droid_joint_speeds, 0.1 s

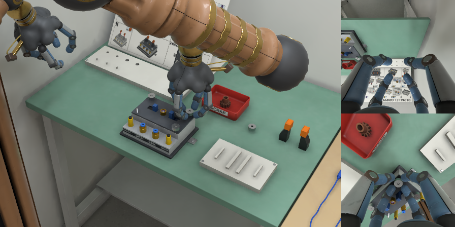R joints 33 56 -112 91 54 -73 -115, 570 -54 82, 0 0 -100, -100 -10 0, 30, tips 0 -25 179, 24 0 178, 0 25 179, -24 0 179. L joints 9 -37 3 144 3 -79 -48, 380 303 221, 46 7 -88, -72 61 -33, 50, tips 0 35 179, 35 0 179, 0 -35 179, -34 0 179. Torso joints 646. Base. Camera -348 -800 1102, 56 50 -66, 67 -74 0

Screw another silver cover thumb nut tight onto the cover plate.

[-0.06, 0.12, -0.11, 0.00, 0.11, 0.12, -0.76, 0.85, 0.000, 0.000, 0.000, 0.000, 0.000, 0.000, 0.000, 0.000, 0.000, 0.000, 0.000, 0.000, 0.00, 0.00, 0.00, 0.00, 0.00, 0.00, 0.00, 0.75, 0.000, 0.000, 0.000, 0.000, 0.000, 0.000, 0.000, 0.000, 0.000, 0.000, 0.000, 0.000, 0.000, 0.000, 0.000, 0.00]
